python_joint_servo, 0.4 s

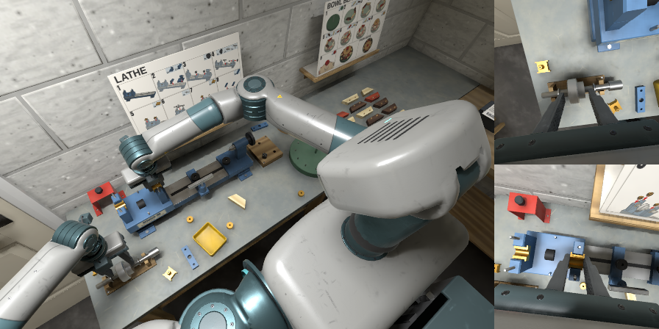R joints 89 -12 -97 78 -105 83 -89, 589 217 169, 26 0 -97, 0 -100 0, 31. L joints 78 77 -99 125 76 -75 51, 430 424 88, 0 0 -100, 0 -100 0, 54. Torso joints 808. Base. Camera 49 221 926, 47 -34 -82, -57 -82 1
right.servo_j([1.552, -0.207, -1.696, 1.355, -1.829, 1.450, -1.551])
right.gripper.move(0.031)
left.servo_j([1.365, 1.344, -1.720, 2.186, 1.320, -1.312, 0.882])
left.gripper.move(0.054)
torso.move(0.808)
base.move(0.000, 0.000, 0.000)

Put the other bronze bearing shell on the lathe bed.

right.servo_j([1.540, -0.209, -1.705, 1.349, -1.839, 1.437, -1.549])
right.gripper.move(0.021)
left.servo_j([1.342, 1.337, -1.728, 2.170, 1.303, -1.289, 0.880])
left.gripper.move(0.053)
